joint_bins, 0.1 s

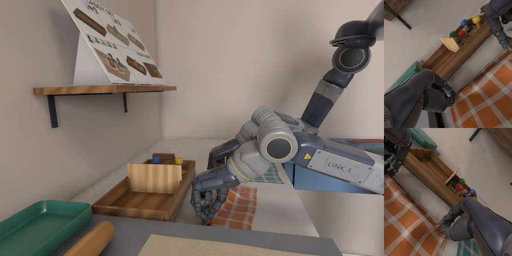R joints 18 28 -68 93 -8 -71 47, 511 -2 829, 16 0 -99, 98 14 16, 0, tips 15 35 126, 25 49 125, 8 51 126, -10 43 56, -22 42 51. L joints 4 8 2 101 13 -64 -19, 519 196 829, 16 -1 -99, -96 21 -16, 0, tips 15 -38 125, 25 -50 125, 3 -47 125, -10 -43 56, -22 -42 51. Torso joints 579. Base. Camera 444 668 1114, 21 -96 -17, -98 -21 -3

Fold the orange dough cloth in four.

128 128 128 127 127 129 128 0 128 128 128 128 128 128 128 128 128 128 128 128 128 128 128 128 128 128 128 128 128 128 0 128 128 128 128 128 128 128 128 128 128 128 128 128 128 128 128 128 128 128
